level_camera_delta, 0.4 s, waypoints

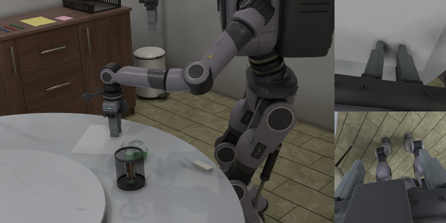R -70 454 1825, 0 100 0, 3 0 100, 94. L -202 749 1524, -1 100 0, 17 0 99, 24. Camera 762, -1 41 91, 100 4 0

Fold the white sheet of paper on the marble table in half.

R500500500 L493480494500501499540
